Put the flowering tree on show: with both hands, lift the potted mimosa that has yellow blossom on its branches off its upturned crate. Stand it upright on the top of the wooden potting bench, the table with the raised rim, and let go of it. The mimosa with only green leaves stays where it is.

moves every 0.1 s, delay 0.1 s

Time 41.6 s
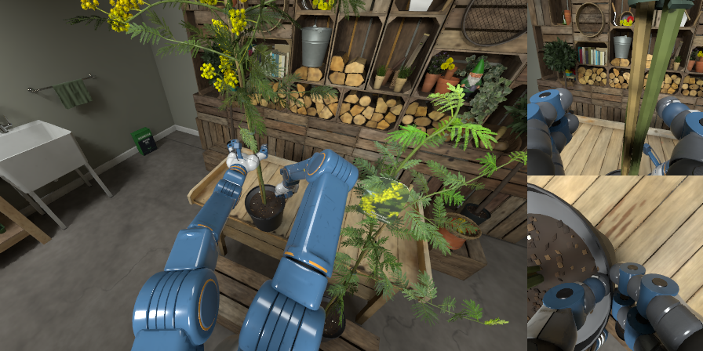C540 R530682428491592537597499526000t500485617i515504616m485505618e546583348 L492601406526490596596490473079t500552616i515450618m485450618e473590278

R500496499 L488500483
R502497501 L480502473
R504499504 L473505467
R508501508501500501500t500520485m498493496 L468508468
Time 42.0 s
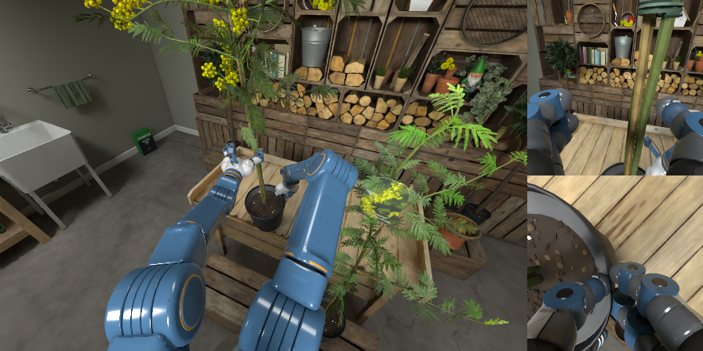C540 R530682428491592537597499526000t500486617i516504616m485505618e546584348 L487603399525489596596490474079t500552616i515450618m485450618e468579275

R510503511501499501500 L467510471
R512503512 L466511473
R512503511501499500500 L465511474
R512502511 L464512474
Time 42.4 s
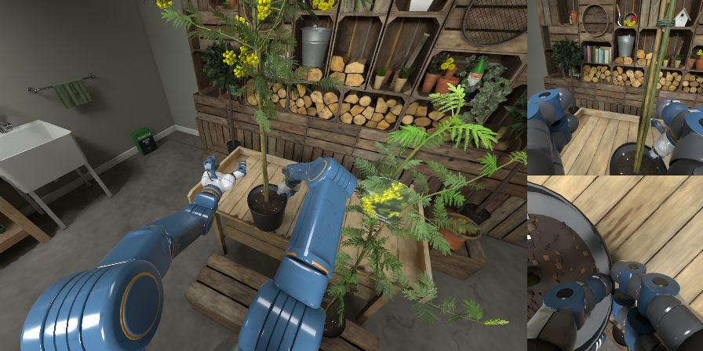C540 R534685433490592537596500527000t500487617i517505617m483506618e548592349 L473607386525489596596490474079t500552616i515450618m485450618e457569270

R511503510t500514489i498492497m504489494 L463512475
R510507510500499500500t500509494i498493497m503486492 L463513476
R514509513501498500500 L465513479
R516511513501498500500t500510493 L473512485
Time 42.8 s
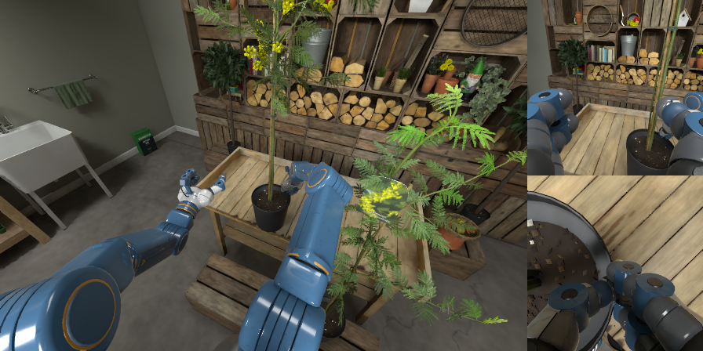C540 R538685440489592538596500529000t500494612i517501616m482507619e549600351 L456612376525489596596490474079t500552616i515450618m485450618e447567267

R518513512500499500500 L482508490
R516514510500499500500 L492504496
R514514507
R510514504 L502501504
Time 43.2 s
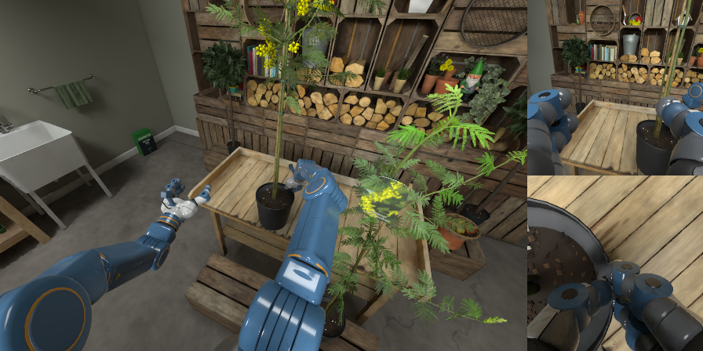C540 R543685445486591540594500533000t500493613i517500615m482507619e548608352 L447616370526489596596490473079t500552616i515450618m485450618e442567265

R506513502
hold
hold
hold
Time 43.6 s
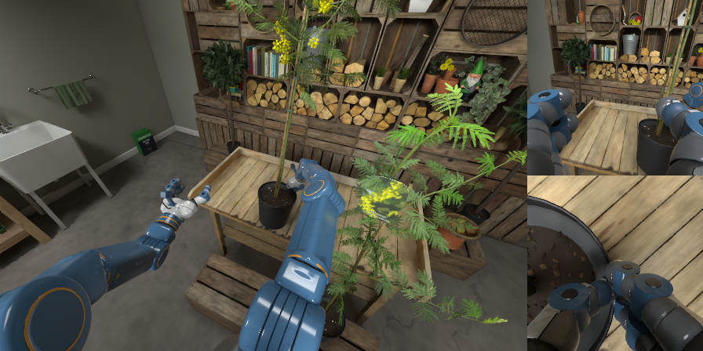C540 R545686445486590540595500533000t500494613i517500615m482507619e547610352 L447616370526489596596490473079t500552616i515450618m485450618e441567265

hold
L502501504
L503502506
L503502506
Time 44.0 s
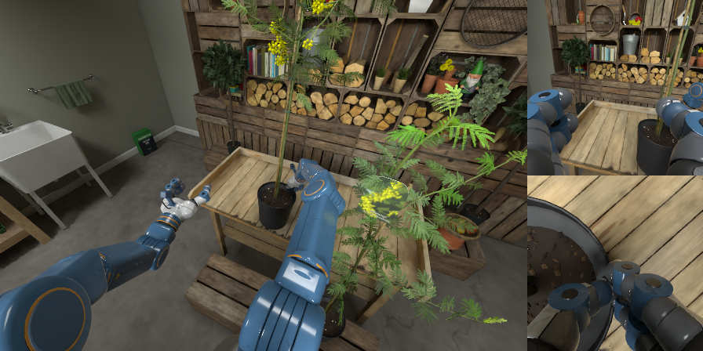C540 R544686445486590540594500533000t500494613i517500615m482507619e547610352 L447616371526489596596490473079t500552616i515450618m485450618e441567265

hold
hold
hold
hold
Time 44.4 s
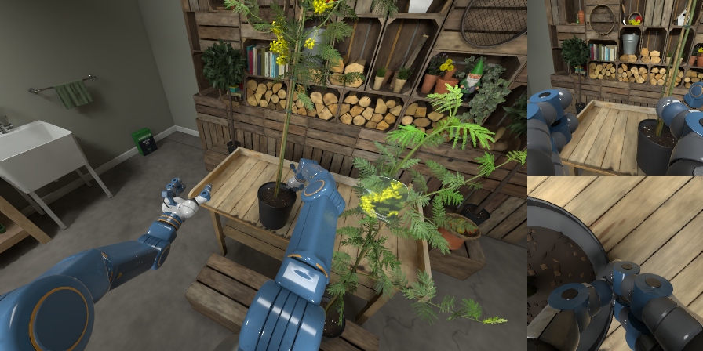C540 R544686445486590540594500533000t500494613i517500615m482507619e547610352 L447616371526489596596490473079t500552616i515450618m485450618e442568265

R502511500
R500509500
R498508500
R498506500
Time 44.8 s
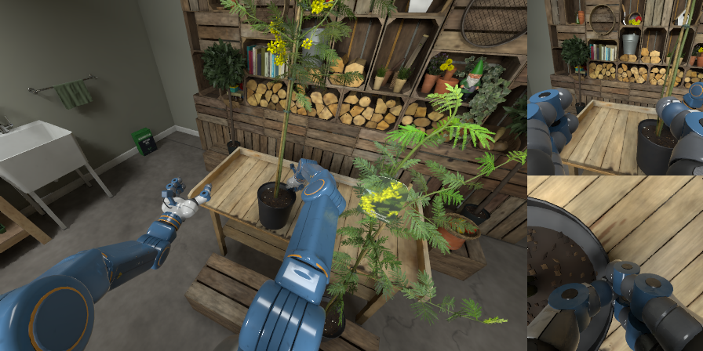C540 R544686445486591540594500533000t500494613i517500615m482507619e547609352 L447616371526489596596490473079t500552616i515450618m485450618e441568265

R499504500
R501503500
R501501500
R499498500
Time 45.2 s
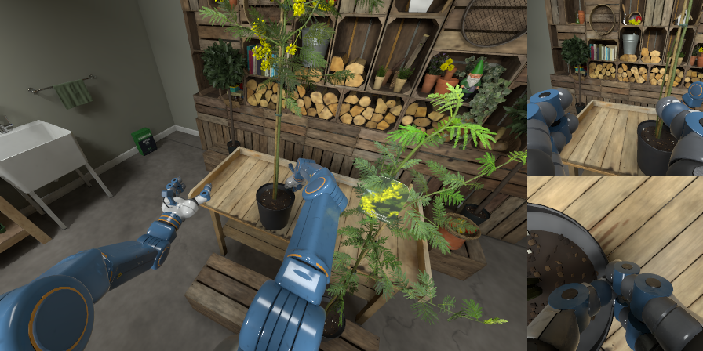C540 R542685444486591540594500533000t500493613i517500615m482507619e548607351 L447616371526489596596490473079t500552616i515450618m485450618e441568264

R499497500
R498496500t500511491
L500499499
R498496499
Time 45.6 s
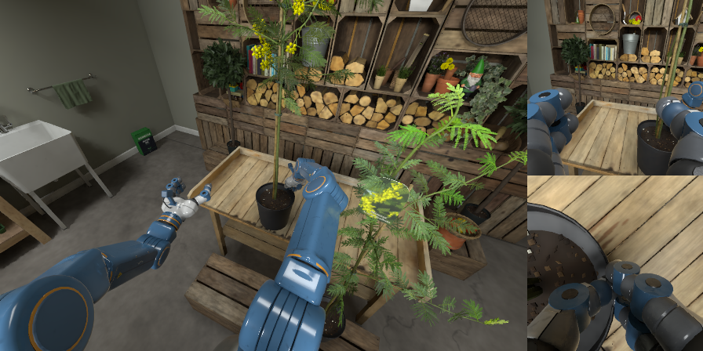C540 R541685444487591539594500533000t500493613i517500615m482507619e547606350 L447616371526490596596490473079t500552616i515450618m485450618e441568264

Re496498502
hold
hold
R498498500t500508494i498496498m502489494
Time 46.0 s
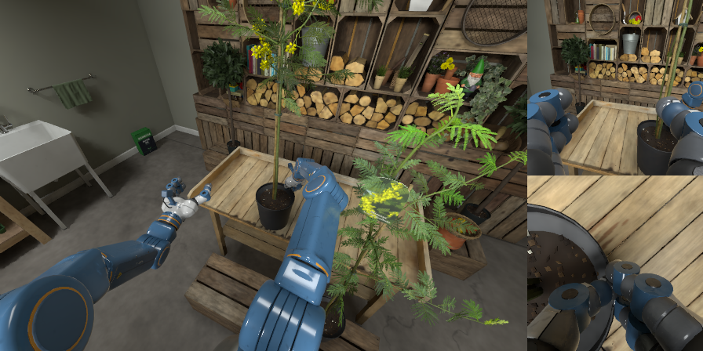C540 R541685444487591539595500533000t500493613i517500615m482507619e547605350 L447616371526490596596490473079t500552616i515450618m485450618e441568264

R498497499t500503498i499499499m501496498
R499496495499501498500t500499500i500501499m500501500
R500498490497501495500t500498500i500499494m500501500
R501502488496501495500t500497501i499503498m499503500e496485500
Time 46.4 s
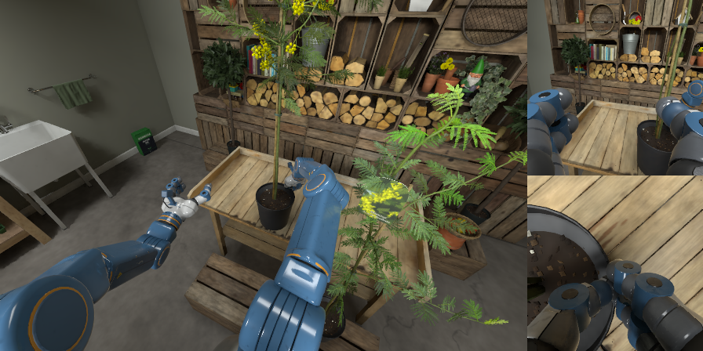C540 R541683443489591539595498532000t500493613i518501615m483508619e547604351 L447616371526489596596490473079t500552616i515450618m485450618e441568264

R501505490497501496500t500497500i499504498m499504497
R500510494t500493501i499510502m499508497
R500515497t500486502i498517505m499514498
R500516498t500485502i498522505m500522498
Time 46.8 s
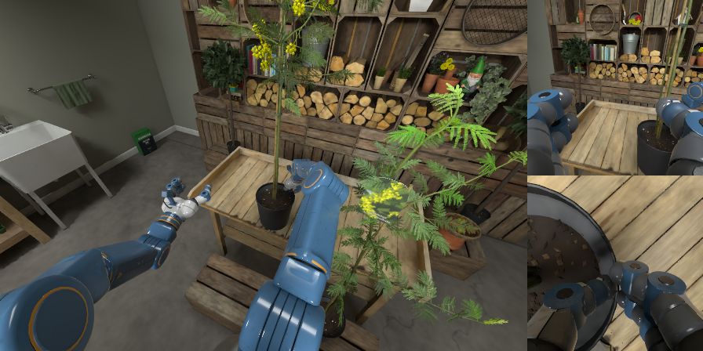C540 R542686440494593536595494531000t500488613i518506613m484514618e546600351 L447616371526489596596490473079t500552616i515450618m485450618e441568264

R500515499t500484502i498521505m501517498
R500516499i497521506m501509500
R501515499i497523508m501502501
Ri494525508
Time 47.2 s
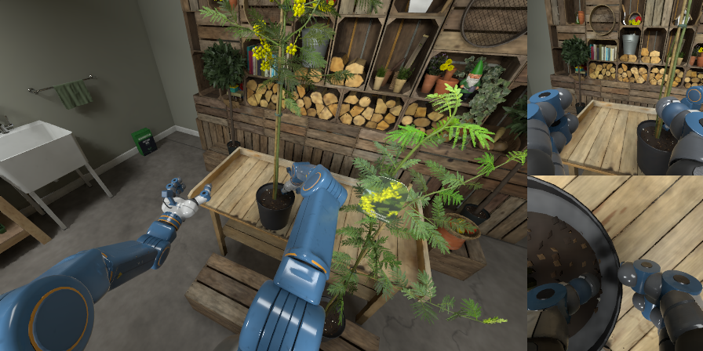C540 R542688441494592538595494531026t500472616i520512608m484530616e546603352 L447616371526489596596490473079t500552616i515450618m485450618e441568265

Ri494527509
R501506500t500498501i498508503
Ri500498501m500499500
Rt500501501i501497500m500497500
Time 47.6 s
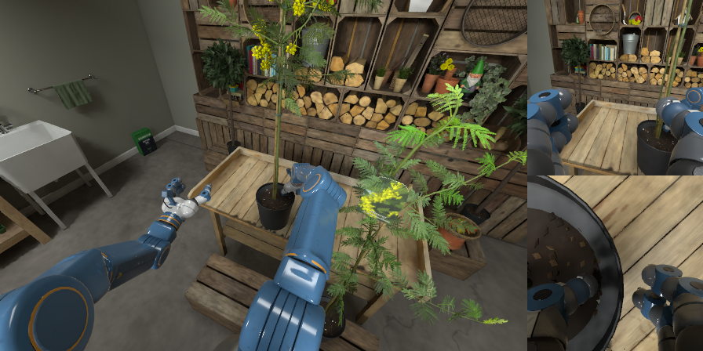C540 R542690440493593536595495531038t500472615i514535618m485529617e546604352 L447616371526489596596490473079t500552616i515450618m485450618e441568265

R501503500t500503501i501494500m500495500
R502500500t500503501i500494500m500495500
R502499500t500504500m500495500
Rt500505500i500494500m500495500
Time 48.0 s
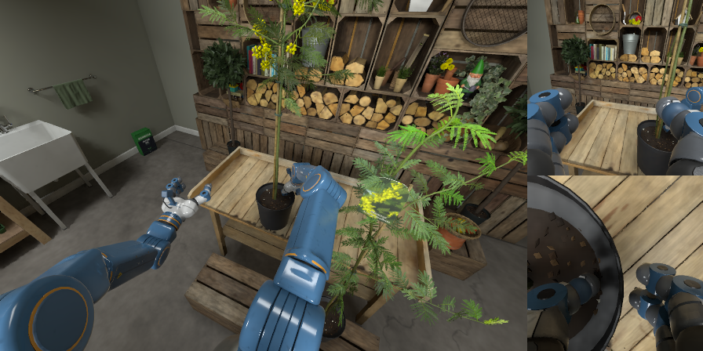C540 R542690440494593536595495531030t500474616i515528618m485525617e546604351 L447616371526489596596490473079t500552616i515450618m485450618e441568264

Rt500505500i500494500m500495500
Rt500505500i500494500m500495500
R502500501t500505500i500494500m500495500
R504499501t500505500i500494500m500494500
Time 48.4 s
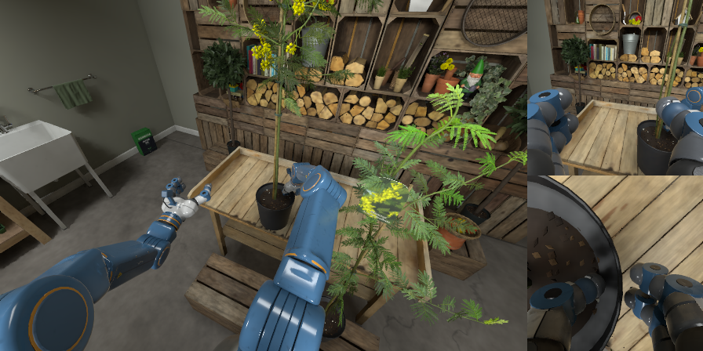C540 R542690440494593536595494531019t500479616i515523618m485520618e546603351 L447616371526489596596490473079t500552616i515450618m485450618e441568264

R507499502t500505500i500494500m500494500
R509499503t500505500i500493499m500493501
R511499503t500501500i500493501m500493502
R514500505t500501499i500492502m500492501
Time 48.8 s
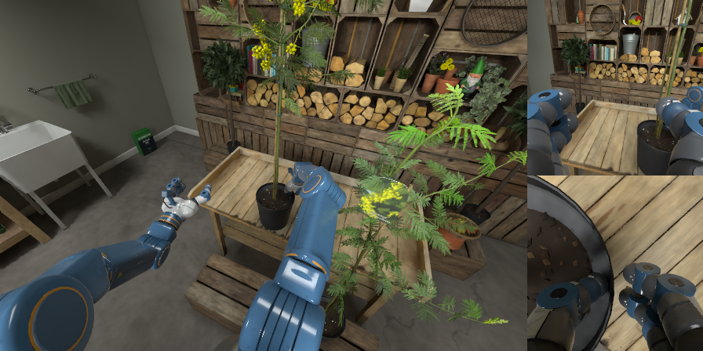C540 R544689441493593536595495532012t500481618i515516618m485514619e546605352 L447616371526489596596490473079t500552616i515450618m485450618e442568264

R516502505i500492501m500493499
R515502504i500492499m500494498
R513502503t500508497i500495498m500498499
R509502502t500510496i500496498m500498499
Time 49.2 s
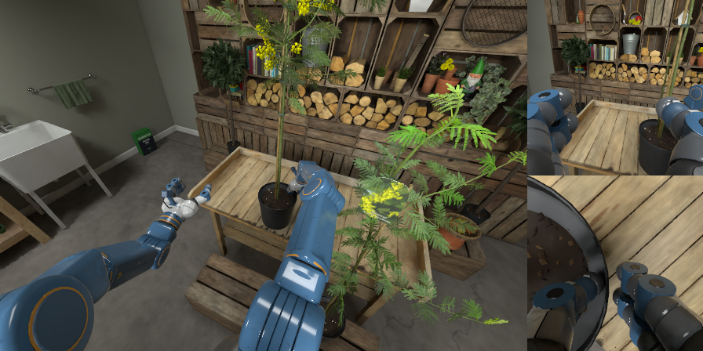C540 R548689442493593536595495531009t500477618i515509620m485508619e546608351 L447616371526489596596490473079t500552616i515450618m485450618e441568264

R505502501i500498498
Rt500509496i500500499
Ri500502500
Ri500503500
hold
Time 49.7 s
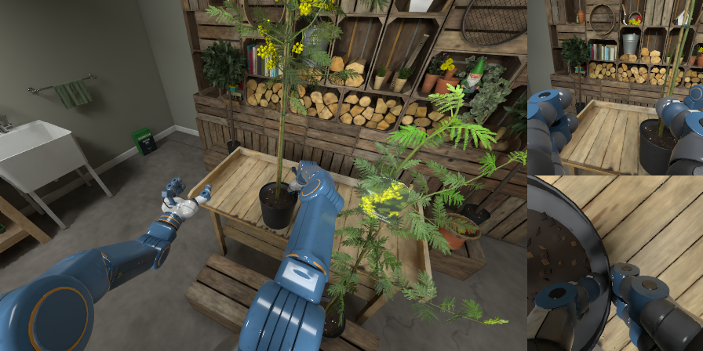C540 R548689442493593536595495532002t500481617i515504618m485507619e546610352 L447616371526489596596490473079t500552616i515450618m485450618e442568264

hold
Rt500504498
Rt500499500i500501500
Rm500502498
Rt500499500i500503501m500505499
Rt500499499m500506498
Rt500499499i500506503m500508501
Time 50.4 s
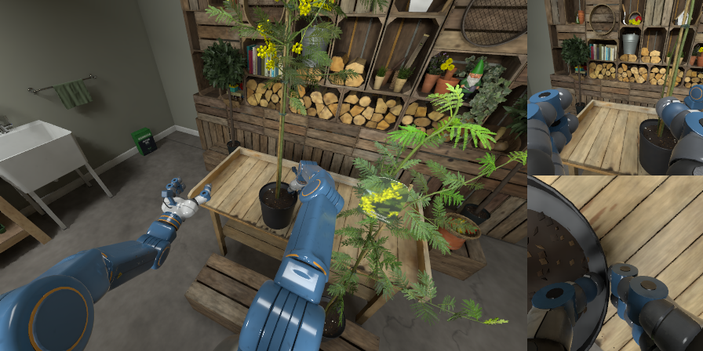C540 R549689442493593536595495531004t500477618i515502617m485507617e546610352 L447616371526489596596490473079t500552616i515450618m485450618e441568264

Rt500494498i500511503m500511500
Rt500489498i500522502m500516501
Rt500484497i500523499m500517500
R500500500i500520499m500514500
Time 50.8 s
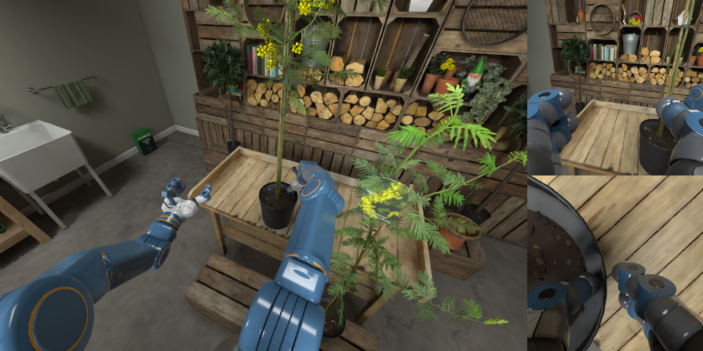C540 R549690442494593536595494531019t500472616i515509619m485517617e546610351 L447616371526489596596490473079t500552616i515450618m485450618e441568264

Rt500496500i500515499
Rt500503501i500510500
Rt500506501
Rm500502501
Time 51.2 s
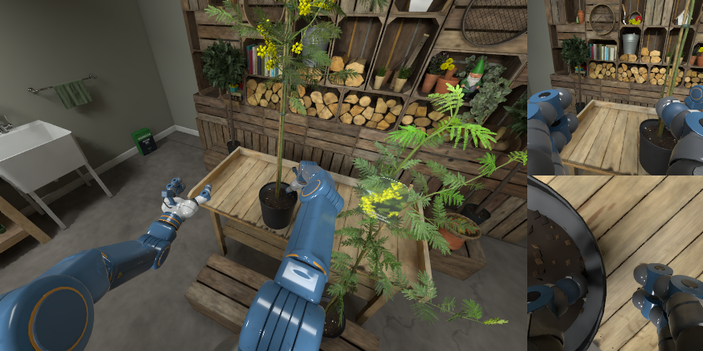C540 R549690442494593536595494531044t500462615i515527617m485529617e546610351 L447616371526489596596490473079t500552616i515450618m485450618e441568264

R500496500
R500489501
R499482501
R497476499500501500500
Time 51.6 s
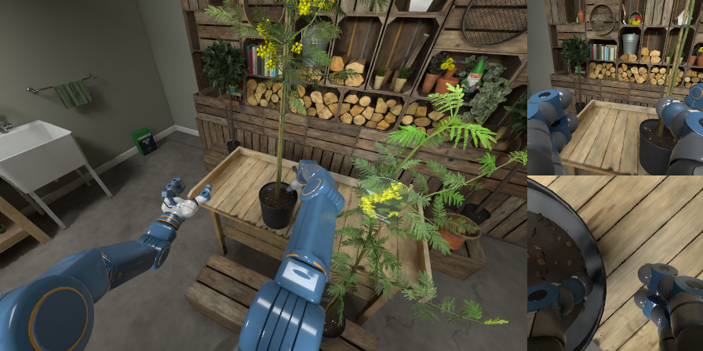C540 R549687443494593536595494531042t500467616i515531618m485532618e546608351 L447616371526489596596490473079t500552616i515450618m485450618e441568264

R494475491500502500500
R490480476499504500500
R488484464499506500500
R487488458499507500500e500446486
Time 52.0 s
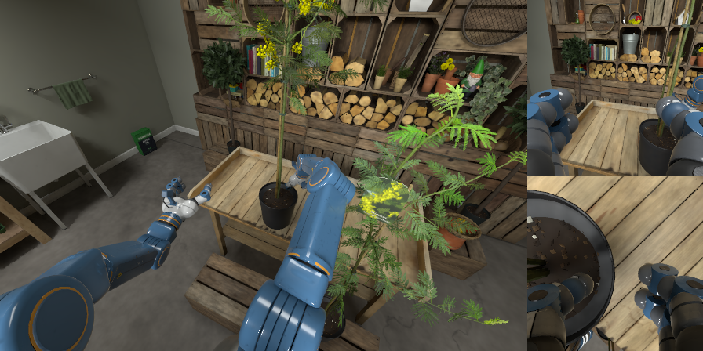C540 R546678438496593536596494528042t500467616i515531618m485532618e550593348 L447616371526489596596490473079t500552616i515450618m485450618e441568264

R486491455499507500500e491449487
R486493454499507501500e486454487
R485495454499507501500e482460488
R485495455499507500500e476464489
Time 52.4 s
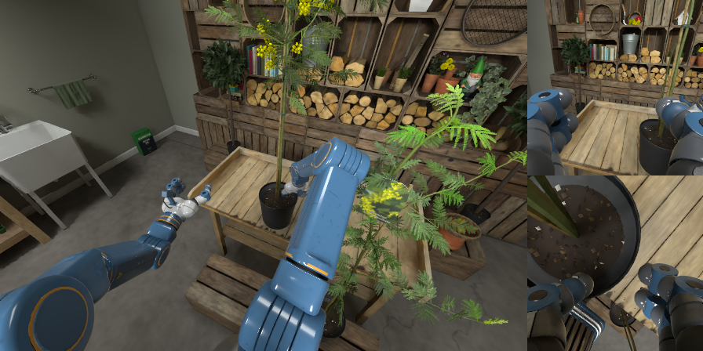C540 R540673419499593536598494517042t500467616i515531618m485532618e547570342 L447616371526489596596490473079t500552616i515450618m485450618e441568264

R485495455499507500500e470467491
R485496454498507500500e463470492
R486497456498508500500e457475494
R488499462499509500500
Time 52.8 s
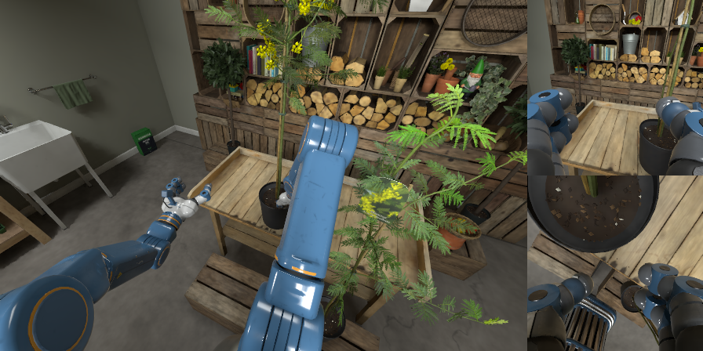C540 R535671401503594535600494507042t500467616i515531618m485532618e533555338 L447616371526489596596490473079t500552616i515450618m485450618e441568264

R491500468499508500500
R491500470499509500500
R492503469498513500500
R492506471498516499500
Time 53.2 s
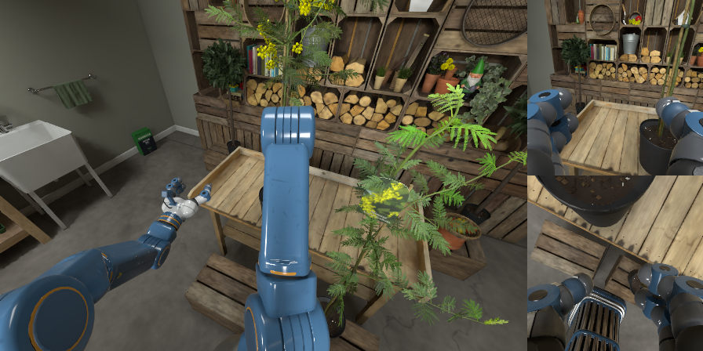C540 R529671383507594533600495493042t500467616i515531618m485532618e514549336 L447616371526489596596490473079t500552616i515450618m485450618e441568264

R494509478499516499500
R495510485499515500500
R497509490499513500500e480509503
R499507493499509499500e484507502
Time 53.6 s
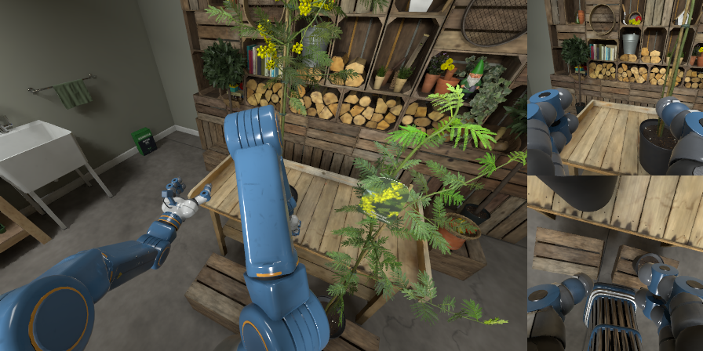C540 R526674373514595529595495469042t500467616i515531618m485532618e500551337 L447616371526489596596490473079t500552616i515450618m485450618e441568264

R499503496e492504501
R500500498500501500500e498501500
hold
hold
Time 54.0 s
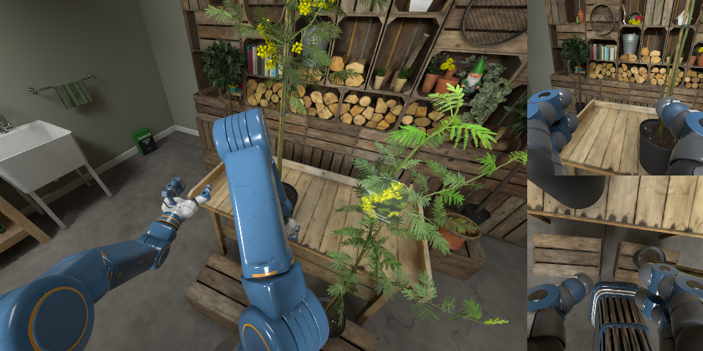C540 R525676371517595527592494461042t500467616i515531618m485532618e495552337 L447616371526489596596490473079t500552616i515450618m485450618e441568264

hold
hold
hold
R500500500
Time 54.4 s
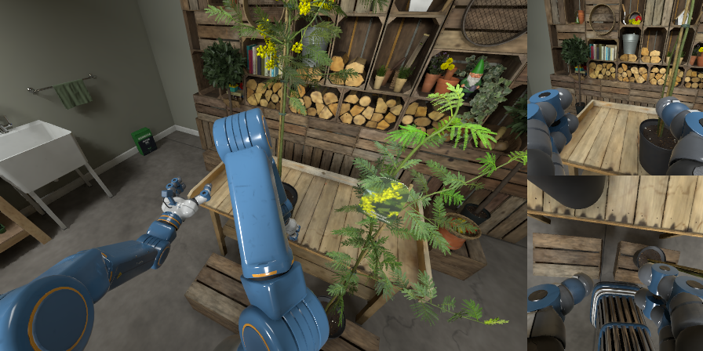C540 R525676371517595527592494461042t500467616i515531618m485532618e495552337 L447616371526489596596490473079t500552616i515450618m485450618e441568264

hold
hold
hold
hold
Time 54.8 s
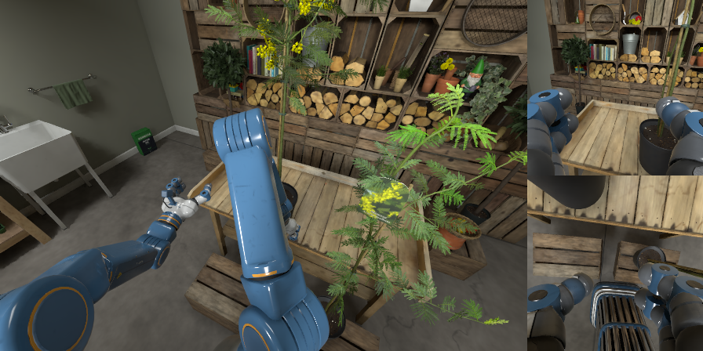C540 R525676371517595527592494461042t500467616i515531618m485532618e495552337 L447616371526489596596490473079t500552616i515450618m485450618e441568264

done
